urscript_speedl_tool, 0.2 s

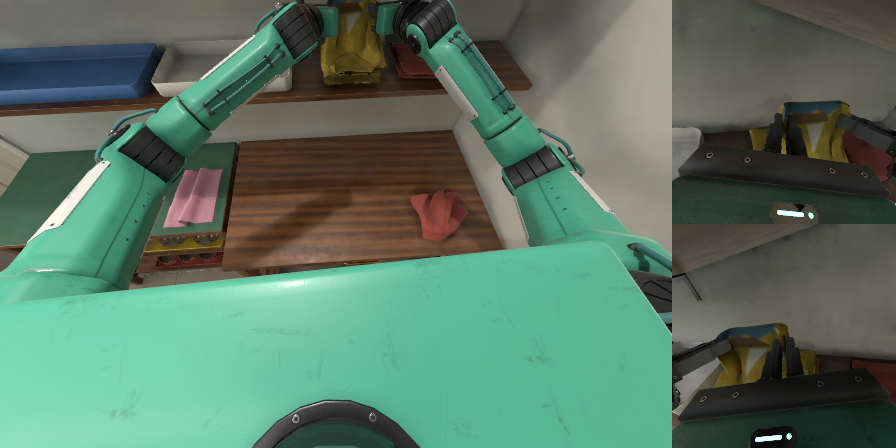R 98 264 737, -45 16 88, 89 7 44, 7. L -19 264 727, 30 16 94, 95 -7 -29, 7. Base. Camera 1526, 0 90 44, 100 0 0

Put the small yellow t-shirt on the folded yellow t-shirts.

speedl(in_tool([-0.041, 0.030, 0.073, 0.00, -0.16, 0.04]), a=5) # right
rq_move(239) # right
speedl(in_tool([-0.036, -0.030, 0.076, 0.00, -0.17, -0.06]), a=5) # left
rq_move(241) # left
set_base([0.000, 0.000, 0.00])
